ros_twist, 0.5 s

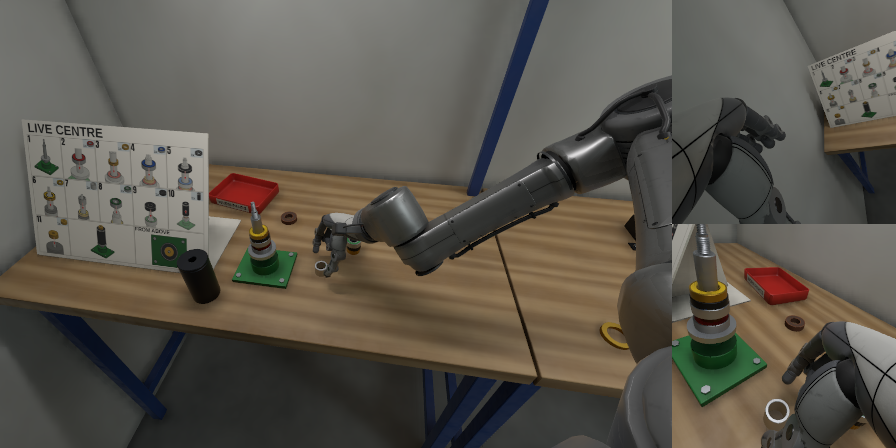R 582 -161 43, 0 39 -92, 100 0 0, 35, tips 13 15 134, 16 86 135, 6 47 80, -11 43 71. L 460 523 501, 0 0 -100, -100 0 0, 104, tips 9 10 133, 25 -112 135, 7 -113 135, -11 -113 131. Base. Head -20 41. Camera 133 -28 558, 70 -26 -66, -34 -94 0

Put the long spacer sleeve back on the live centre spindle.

right_twist: {linear: {x: 0.001, y: -0.001, z: -0.039}, angular: {x: 0.00, y: 0.00, z: 0.00}}
right_gripper: {position: 0.035}
right_thumb: {thumb_x: 0.000, thumb_y: 0.000, thumb_z: 0.000}
right_index: {index_x: 0.000, index_y: 0.000, index_z: 0.000}
right_middle: {middle_x: 0.000, middle_y: 0.000, middle_z: 0.000}
right_ring: {ring_x: 0.000, ring_y: 0.000, ring_z: 0.000}
left_twist: {linear: {x: 0.000, y: 0.000, z: 0.000}, angular: {x: 0.00, y: 0.00, z: 0.00}}
left_gripper: {position: 0.104}
left_thumb: {thumb_x: 0.000, thumb_y: 0.000, thumb_z: 0.000}
left_index: {index_x: 0.000, index_y: 0.000, index_z: 0.000}
left_middle: {middle_x: 0.000, middle_y: 0.000, middle_z: 0.000}
left_ring: {ring_x: 0.000, ring_y: 0.000, ring_z: 0.000}
cmd_vel: {linear: {x: 0.000, y: 0.000}, angular: {z: 0.000}}
head: {pan: 0.00, tilt: 0.00}
